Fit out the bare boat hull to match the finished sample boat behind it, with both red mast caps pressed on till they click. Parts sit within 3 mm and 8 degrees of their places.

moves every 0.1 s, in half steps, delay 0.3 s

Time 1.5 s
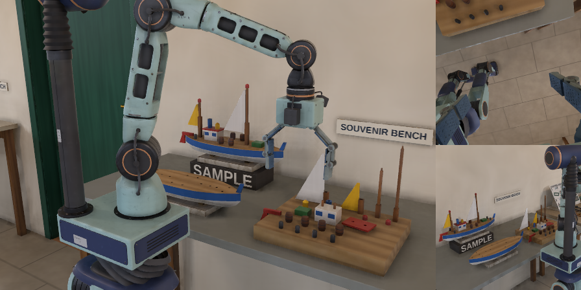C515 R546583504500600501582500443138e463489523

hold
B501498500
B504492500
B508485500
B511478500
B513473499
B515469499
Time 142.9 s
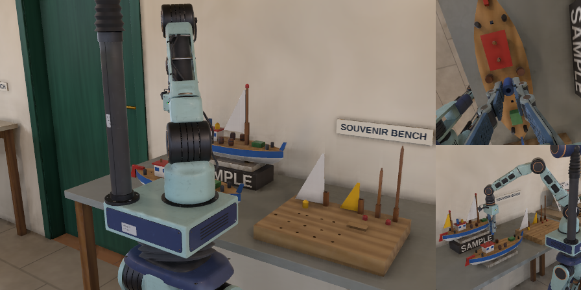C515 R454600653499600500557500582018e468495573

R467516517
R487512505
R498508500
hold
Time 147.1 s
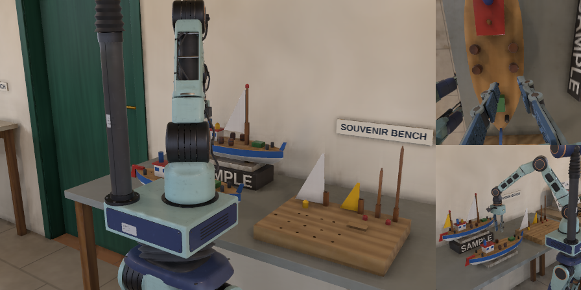C515 R483609641499600501534500594035e481490567

R597520459500480498500
R597522459500482498500
R595524460498482499505
R599524459498482499500
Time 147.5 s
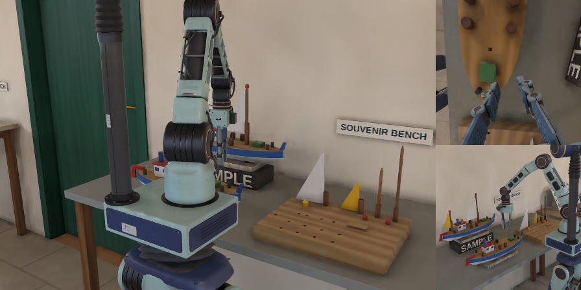C515 R505613632499600501520500598035e490489564

R597522461500482500503
R595522460500482500500e539508498
R593524460500482498500
R595526460500480498500
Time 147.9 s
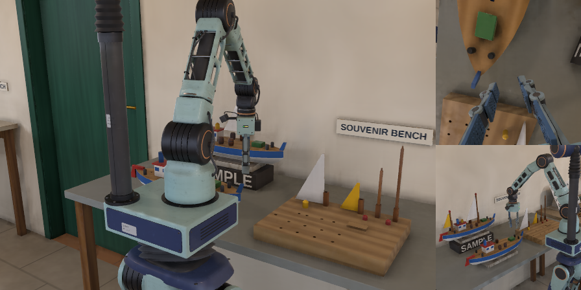C515 R526618623498600500507500600038e500490562

R599524459500480498500
R599526459501482498500
R595528462502484500500
R590530463500488500500
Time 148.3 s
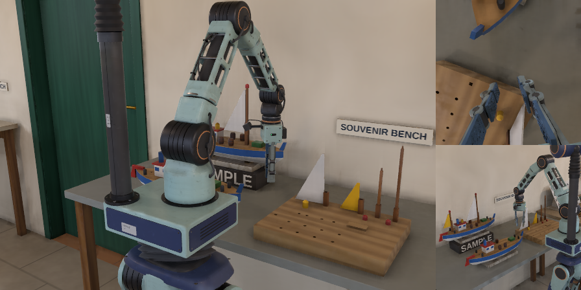C515 R547623614499600499492501600038e510494562

R580530465500494498500
R558530475500496498500
R533528485
R513520495
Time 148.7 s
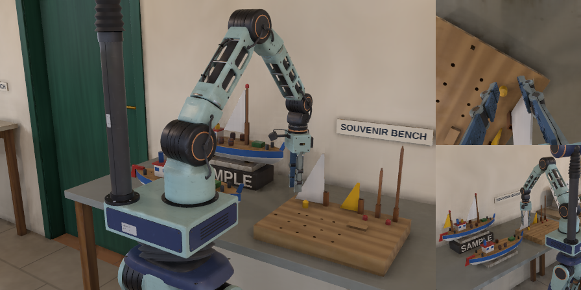C515 R566630606498600499483500599038e523499561

R504510499
hold
hold
hold
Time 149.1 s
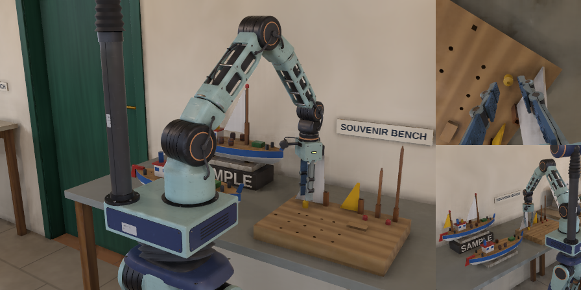C515 R571634604499600499482500598038e526502561

R498516500500502500500
R496530501
R498538500
R500534500
R500520500
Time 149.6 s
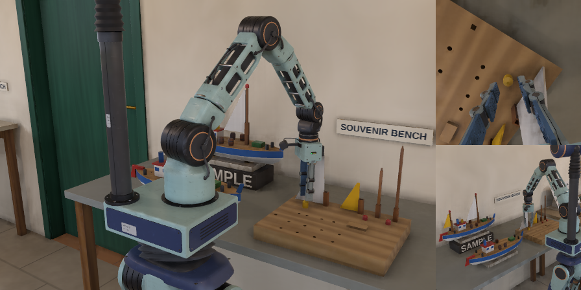C515 R571637604499600499483500599038e527504562

hold
hold
R500500500500500500471
hold
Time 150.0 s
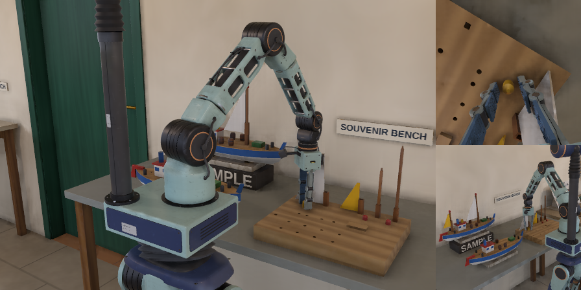C515 R571642604499600499483500599038e529506564

hold
hold
hold
hold
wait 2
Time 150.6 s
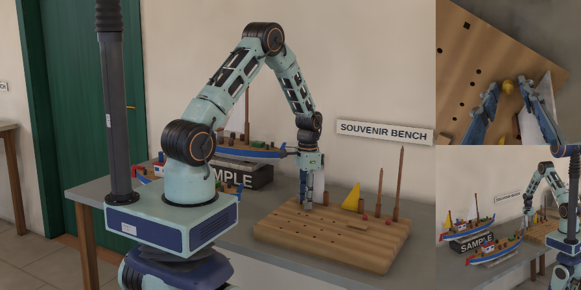C515 R571642604499600499483500599032e529506564

hold
hold
hold
hold
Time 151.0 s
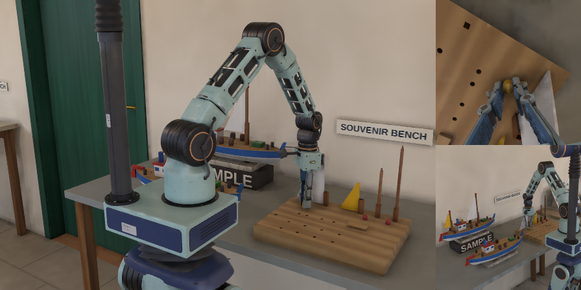C515 R571642604499600499483500599018e529506564

R498482500e485488500
R492462502
R472446511500506498500
R448442521500512500500
R425444531500516500500
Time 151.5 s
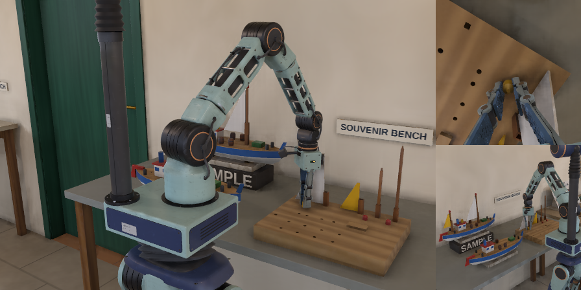C515 R570640604499600500483500599018e527504563

R414454534498518500500
R410460535499518502500
R408464538500518502500
R406470538500520502500
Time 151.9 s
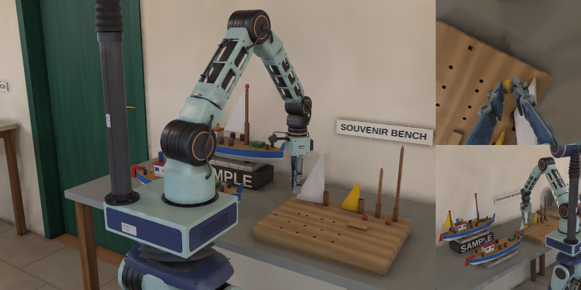C515 R558628609500600500492500600018e514495562

R406474536498520500500
R406476538500518500500
R407478540500518502500
R405478538500518502500
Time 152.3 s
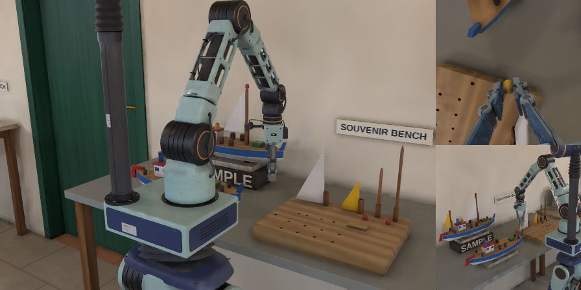C515 R537620617500600500507500600018e502491562

R406476538500518502500e452494504
R406476538500520502500e454496505
R405478540500520500500
R405478540500518500500
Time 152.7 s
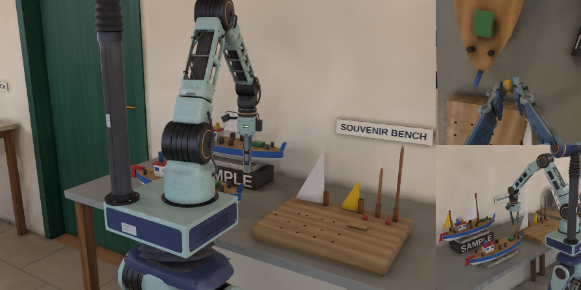C515 R517615626500600500521500598018e492489562

R405480538500518502500
R405480538500520502500
R405482538500520500500
R405482538500518500500
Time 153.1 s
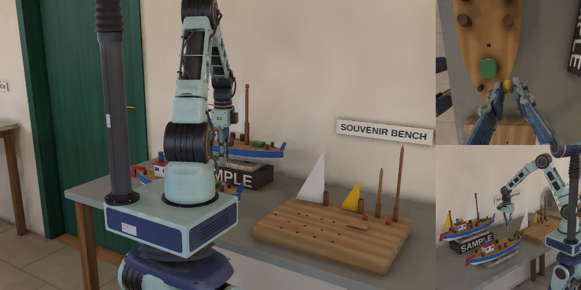C515 R496610634500600500535500594018e484489564

R403482541500518502500
R403484541500520502500
R406488538500518500500
R410490537500512500500
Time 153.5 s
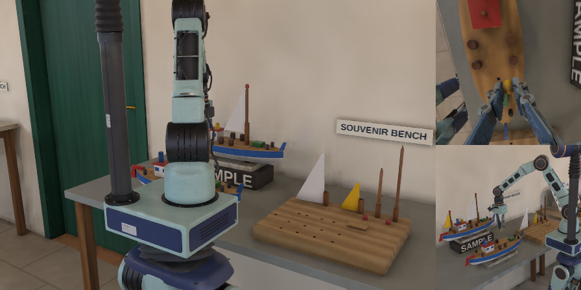C515 R475606643500600500548500588018e476491568

R421496532
R444508522
R470516514
R489514507e489506505
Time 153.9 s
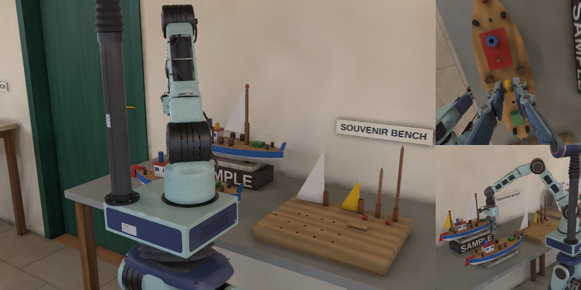C515 R456604651500600500557500582018e468496574

R496508501
R500504498
hold
hold
